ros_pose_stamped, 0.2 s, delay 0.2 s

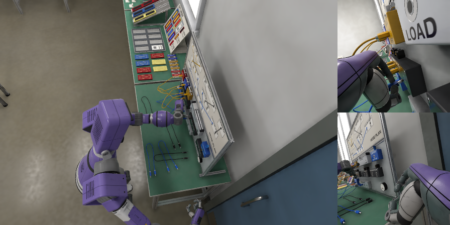R 475 -264 120, -10 86 -50, 80 37 47, 12, tips 18 28 106, 18 66 108, 6 43 74, -10 40 66. L 571 439 147, 38 44 -81, -1 -88 -48, 1, tips 19 -34 106, 19 -55 108, 6 -45 63, -11 -43 56. Base. Camera 167 -446 1576, 17 50 -85, 98 -19 8
right_pose: {position: {x: 0.4749, y: -0.2643, z: 0.1198}, orientation: {x: -0.369, y: -0.784, z: -0.423, w: 0.265}}
right_gripper: {position: 0.0118}
right_thumb: {thumb_x: 0.0176, thumb_y: 0.0280, thumb_z: 0.1061}
right_index: {index_x: 0.0177, index_y: 0.0662, index_z: 0.1078}
right_middle: {middle_x: 0.0065, middle_y: 0.0433, middle_z: 0.0738}
right_ring: {ring_x: -0.0100, ring_y: 0.0399, ring_z: 0.0661}
left_pose: {position: {x: 0.5707, y: 0.4386, z: 0.1471}, orientation: {x: -0.951, y: 0.053, z: -0.185, w: 0.242}}
left_gripper: {position: 0.0010}
left_thumb: {thumb_x: 0.0189, thumb_y: -0.0343, thumb_z: 0.1064}
left_index: {index_x: 0.0186, index_y: -0.0553, index_z: 0.1083}
left_middle: {middle_x: 0.0061, middle_y: -0.0455, middle_z: 0.0628}
left_ring: {ring_x: -0.0107, ring_y: -0.0433, ring_z: 0.0560}
base: {forward: 0.0000, left: 0.0000, turn_left: 0.000}

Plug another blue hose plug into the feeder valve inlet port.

right_pose: {position: {x: 0.4750, y: -0.2644, z: 0.1196}, orientation: {x: -0.369, y: -0.784, z: -0.423, w: 0.265}}
right_gripper: {position: 0.0120}
right_thumb: {thumb_x: 0.0176, thumb_y: 0.0279, thumb_z: 0.1061}
right_middle: {middle_x: 0.0065, middle_y: 0.0432, middle_z: 0.0732}
right_ring: {ring_x: -0.0100, ring_y: 0.0398, ring_z: 0.0655}
left_pose: {position: {x: 0.5739, y: 0.4383, z: 0.1487}, orientation: {x: -0.951, y: 0.053, z: -0.186, w: 0.242}}
left_gripper: {position: 0.0000}
left_thumb: {thumb_x: 0.0191, thumb_y: -0.0404, thumb_z: 0.1034}
left_index: {index_x: 0.0196, index_y: -0.0502, index_z: 0.1053}
left_middle: {middle_x: 0.0061, middle_y: -0.0456, middle_z: 0.0628}
left_ring: {ring_x: -0.0103, ring_y: -0.0429, ring_z: 0.0564}
base: {forward: -0.0001, left: 0.0000, turn_left: 0.000}
